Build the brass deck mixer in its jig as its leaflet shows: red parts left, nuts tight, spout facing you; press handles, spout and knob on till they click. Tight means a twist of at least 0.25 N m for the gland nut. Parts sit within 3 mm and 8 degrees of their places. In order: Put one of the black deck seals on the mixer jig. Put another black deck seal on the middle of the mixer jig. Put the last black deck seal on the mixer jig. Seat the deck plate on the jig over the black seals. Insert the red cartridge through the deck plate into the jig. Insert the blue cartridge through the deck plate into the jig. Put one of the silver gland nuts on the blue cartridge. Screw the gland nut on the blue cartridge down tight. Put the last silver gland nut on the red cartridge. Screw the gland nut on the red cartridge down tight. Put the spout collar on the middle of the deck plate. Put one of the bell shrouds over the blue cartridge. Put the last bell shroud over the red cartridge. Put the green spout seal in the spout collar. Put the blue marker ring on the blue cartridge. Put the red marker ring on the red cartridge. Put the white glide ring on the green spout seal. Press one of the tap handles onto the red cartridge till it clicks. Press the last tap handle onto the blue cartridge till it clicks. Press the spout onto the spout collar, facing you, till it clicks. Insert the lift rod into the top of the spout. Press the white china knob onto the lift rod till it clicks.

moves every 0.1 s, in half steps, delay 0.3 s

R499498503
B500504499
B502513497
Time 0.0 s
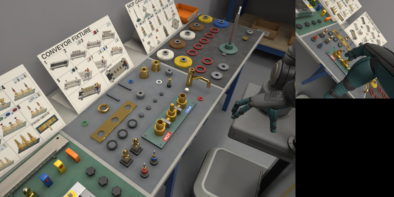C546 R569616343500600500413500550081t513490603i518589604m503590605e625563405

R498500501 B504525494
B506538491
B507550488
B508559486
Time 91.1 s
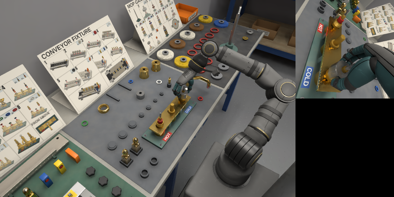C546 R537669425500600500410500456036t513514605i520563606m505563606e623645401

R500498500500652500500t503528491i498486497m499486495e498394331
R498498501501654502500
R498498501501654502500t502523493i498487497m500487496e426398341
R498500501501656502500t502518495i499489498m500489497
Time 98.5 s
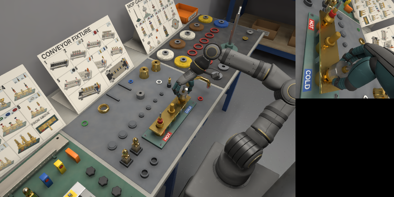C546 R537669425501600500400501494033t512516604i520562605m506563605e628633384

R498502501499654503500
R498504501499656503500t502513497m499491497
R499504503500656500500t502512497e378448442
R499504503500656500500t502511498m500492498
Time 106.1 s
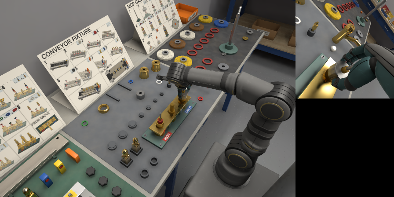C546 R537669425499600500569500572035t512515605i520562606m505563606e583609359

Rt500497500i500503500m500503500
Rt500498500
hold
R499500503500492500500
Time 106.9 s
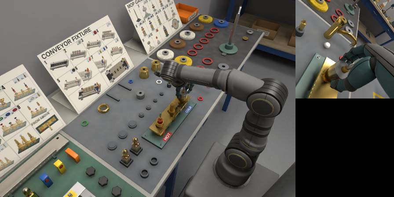C546 R537670425500600500573500568043t513512605i520567605m505567606e582609359

R500498500500348500500
R500498500500346500500
R501500502501346502500
R499498503501346502500e614542559
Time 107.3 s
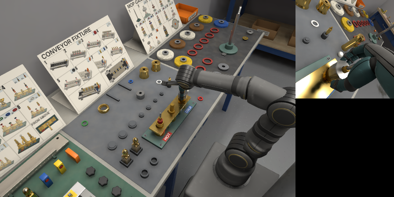C546 R537669425500600499511501599043t513512605i520567605m505567606e598611350

R500498504502346504500
R499500503501346502500
R499504503501346502500e576576659
R499504503500344500500
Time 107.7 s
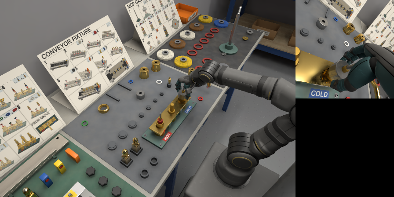C546 R537669425501600499434501575043t513512605i520567605m505567606e615617355

R497506504500344500500i500499500
R497506504500350500500t500503500i500497500m500497500
R496506502498384501500t500506500i500495500m500494500
Rt500505500i500495500
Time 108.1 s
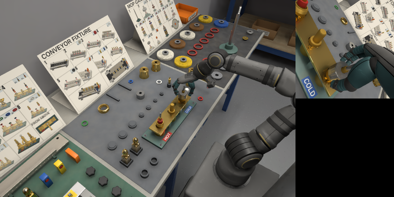C546 R538669425500600500400500502043t513512605i520567605m505567606e625629380

R498500501500508500500t500502500i500498500m500498500e505500496
R500498500502576499500t501513498i499494499m500494498e526466424
R500498500502624499500t502527492i498487497m500488495
R500500500500646500500t503532489i498484496m499485494
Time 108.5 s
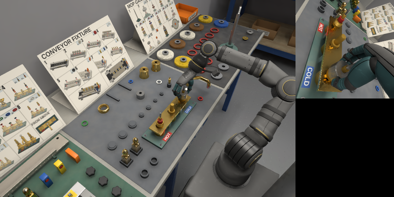C546 R537670425500600499410500456036t513515605i520563606m505563606e622636394

R500500500500652500500t503527491i498486497m499486495
R498500501501654502500t503526492i498485497m499485496e442420328
R498500501501654502500t503522493i498487497m500487496
R498500501501654502500t503518495i499489498m500489497
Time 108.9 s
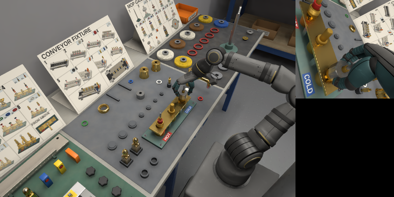C546 R537669425501600500403501524032t512518604i520563605m505563605e624625372

R498502501501654502500t502514497i499491499m500491498e390454410
R498502501500654500500t501511498i499493499m500493498
R498502501501656502500t501509498m500494498
R499502503501656502500t501507499i499494499m500495499
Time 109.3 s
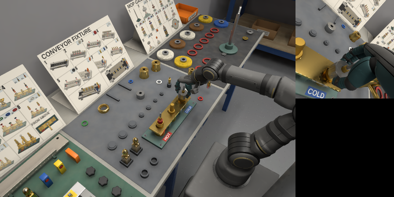C546 R537669425501600500452500588033t513517604i521563606m505563606e610615350

R499500503503656501500
R499500503502648499500t501507499i499495499
R498500501502616499500t500503500i500499500m500499500
Rt500501500i500501500m500501500
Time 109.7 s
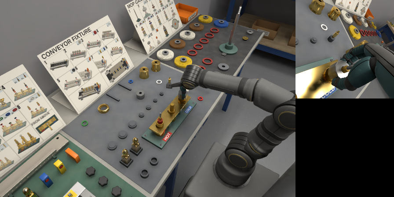C546 R537669425499600499533501595034t513516605i520563606m505563606e592610351

R500500500500492500500t501500500i500502500m500502500
R500500500500424500500t501499500i500503500m500502500
R502500499499376498500t501498500i500503500m500503500
R500500500500356500500t500497500i500504500m500503500e609518440
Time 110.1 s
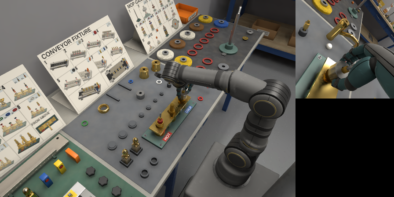C546 R537670425500600500572500569037t512515605i521564606m505564606e582609358

R500500500500348500500
R500498500500346500500i500501500m500501500
R501498502501344502500
R499498503502344504500e612538556
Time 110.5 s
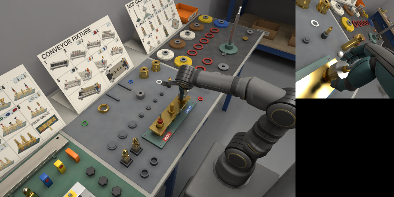C546 R537670425500600499511501599043t512512605i520567606m505567606e596611349

R500498504502346504500i500499500
R500500504502346504500e598556631
R500502504501346502500t500501500
R499504503500344500500e549576671
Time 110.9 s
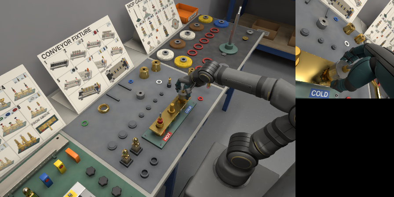C546 R537669424501600499434501575043t512511605i520567606m505567606e614616354

R497506504500344500500
R496506502500350500500t500503500i500497500m500496500
R496506502500384500500t500505500i500495500m500494500
Ri500495500
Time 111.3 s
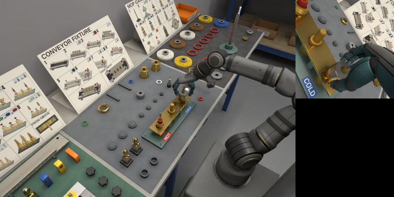C546 R538669425500600500400500502042t512512605i520567606m505567606e624627378

R498502501500508500500t500501499i499499499m500499499
R500500500500576500500t501513498i499494499m500494498e522466424
R500498500500624500500t502525493i498488497m500489496
R500498500500646500500t504533488i498483496m500484494
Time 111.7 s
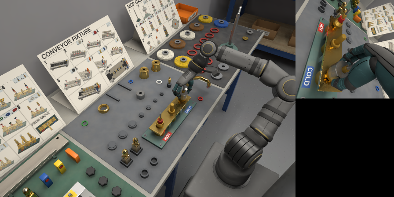C546 R537670425500600500410500456036t513514605i520563606m505563606e621633392

R498498501500652500500t504530489i498484496
R498500501500654500500t504528491m500484495e440428334
R498500501501654502500t503525493i498485497m499485496
R498500501501654502500t503521494i499488498m499488497
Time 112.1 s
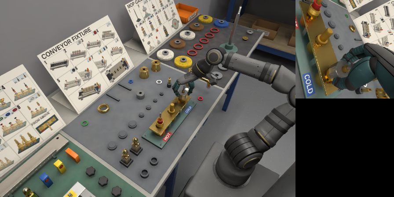C546 R537670425501600500403501524032t512518604i520563605m505563605e622623370

R498502501501654502500t502517496i499490498m500490497
R498502501500654500500t502512498i499493499m500493498e391466456
R499502503501654502500t501508498i499494499m500494498
R499500503501656502500t501507499i499495500m500495499
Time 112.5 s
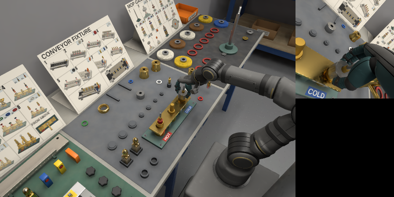C546 R537670425501600500452500588033t512517604i521563605m505563606e608615349

R499500503503656501500
R498500501502650499500i499496499m500496499
R498500501502616499500t501503500i500499500m500499500
Rt501500500i500501500m500501500
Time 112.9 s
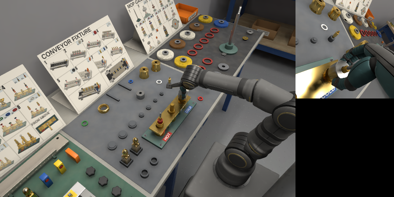C546 R537670425499600499533501595034t512516605i521562606m505562605e591610351

R500500500500492500500t501499500i500502500m500502500
R500500500500424500500t501499500i500503500m500502500
R502500499500376500500t500498500i500503500m500502500
R502498499500356500500t500497500i500503500m500503500
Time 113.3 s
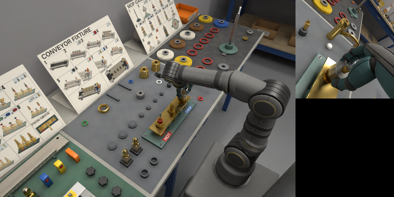C546 R537670425500600500572500569037t512514605i521563606m505564606e582609358

R500498500500348500500m500502500
R498498501500346500500t500499500e610528480
R499498503503344501500
R499498503502344504500
